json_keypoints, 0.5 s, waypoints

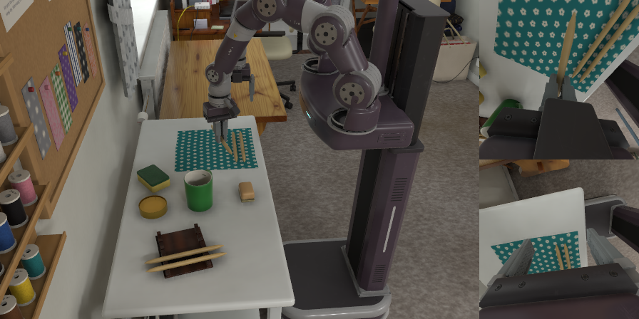R 341 -258 111, -1 0 -100, -100 1 1, 94. L 410 -13 93, 0 0 -100, -96 -29 0, 10. Base. Camera 434 1219 833, -6 -83 -56, -100 7 -1
{"right": {"points": [341.9, -258.1, 230.7, 397.9, -258.7, 110.2, 283.9, -257.9, 111.1]}, "left": {"points": [409.5, -13.5, 213.2, 395.4, -17.8, 93.1, 424.6, -8.8, 93.2]}, "base": [0.0, 0.0, 0.000]}

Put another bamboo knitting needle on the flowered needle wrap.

{"right": {"points": [341.7, -258.4, 230.6, 397.7, -258.9, 110.1, 283.7, -258.2, 111.0]}, "left": {"points": [386.5, -93.6, 158.6, 377.0, -94.5, 38.6, 397.4, -94.4, 38.7]}, "base": [0.1, -0.2, 0.000]}
